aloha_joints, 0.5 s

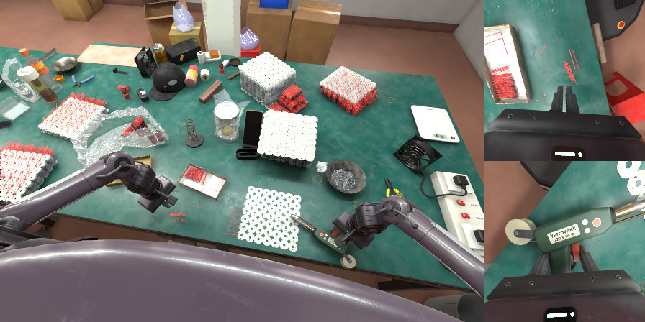R joints 20 50 -55 83 -56 -34 138, 372 -294 767, 0 0 -100, 62 78 0, 54. L joints -1 58 -29 95 -59 -30 160, 347 336 811, 5 -8 -100, -92 38 -8, 5. Torso joints 869. Base. Head 12 58. Camera 121 14 1566, 52 11 -85, 21 -98 0
[-0.019, 1.007, -0.507, 1.655, -1.023, -0.526, 2.787, 0.05, 0.352, 0.865, -0.959, 1.452, -0.986, -0.596, 2.402, 0.49, 0.869, 0.000, 0.000, 0.000, 0.210, 1.011]

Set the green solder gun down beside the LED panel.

[-0.171, 0.884, -0.285, 1.620, -1.074, -0.671, 3.006, 0.07, 0.356, 0.858, -0.960, 1.445, -0.989, -0.599, 2.402, 0.62, 0.870, 0.000, 0.000, 0.000, 0.208, 1.010]
